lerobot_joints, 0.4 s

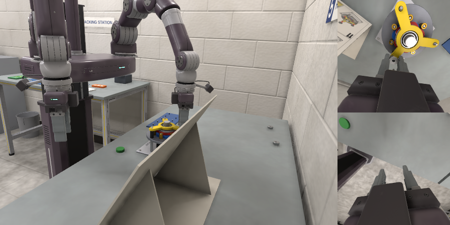R joints 31 14 43 113 1 9 -76, 295 -327 147, 0 0 -100, 70 -72 0, 50. L joints -22 47 27 70 0 36 -123, 490 15 115, -1 0 -100, -57 82 1, 25. Torso joints 801. Base. Camera 842 -679 409, -49 82 -31, 85 52 4
{"right_j1.pos": 30.6, "right_j2.pos": 14.5, "right_j3.pos": 43.4, "right_j4.pos": 113.1, "right_j5.pos": 1.1, "right_j6.pos": 8.8, "right_j7.pos": -75.8, "right_grip.pos": 53, "left_j1.pos": -22.0, "left_j2.pos": 47.5, "left_j3.pos": 26.9, "left_j4.pos": 70.4, "left_j5.pos": -0.1, "left_j6.pos": 35.6, "left_j7.pos": -123.4, "left_grip.pos": 27, "t1.pos": 800.6, "forward.pos": 0.0, "left.pos": 0.0, "turn_left.pos": 0.0}

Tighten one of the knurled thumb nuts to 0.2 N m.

{"right_j1.pos": 30.6, "right_j2.pos": 14.5, "right_j3.pos": 43.4, "right_j4.pos": 113.0, "right_j5.pos": 1.2, "right_j6.pos": 8.8, "right_j7.pos": -75.8, "right_grip.pos": 53, "left_j1.pos": -22.0, "left_j2.pos": 47.7, "left_j3.pos": 26.7, "left_j4.pos": 70.1, "left_j5.pos": -0.3, "left_j6.pos": 35.8, "left_j7.pos": -133.8, "left_grip.pos": 0, "t1.pos": 800.5, "forward.pos": 0.0, "left.pos": 0.0, "turn_left.pos": 0.0}
